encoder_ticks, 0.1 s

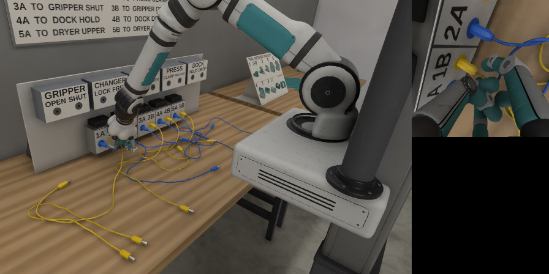R joints -13 54 95 98 -17 123, 721 77 64, 50 -18 -85, -70 49 -52, 32, tips 0 29 99, 15 -5 147, 16 22 108, -9 13 147, 14 5 119. Torso joints 784. Base. Camera -81 675 593, 51 -74 -45, -80 -60 9
1903,2663,3135,3162,1857,3449,32,0,29,99,15,-5,147,16,22,108,-9,13,147,14,5,119,784,0,0,2048

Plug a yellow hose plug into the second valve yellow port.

1901,2652,3151,3148,1857,3466,32,0,28,100,16,-5,147,16,22,108,-9,13,146,16,5,116,784,0,0,2048
